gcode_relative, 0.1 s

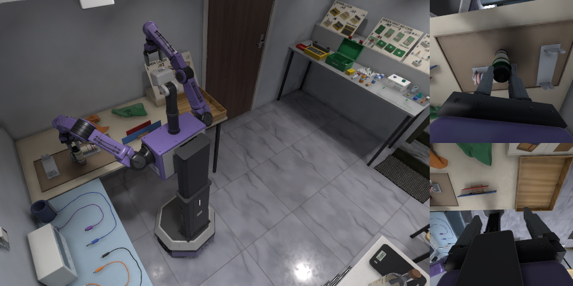R 534 -243 525, 0 0 -100, 0 -100 0, 94. L 536 409 171, 0 0 -100, 46 89 0, 34. Base. Camera -757 579 1372, 44 -51 -73, -71 -70 6

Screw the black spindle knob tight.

T2 G91 G1 X-0.3 Y-0.6 Z0.4 A-0.1 B-0.1 C-12.6 S24.4
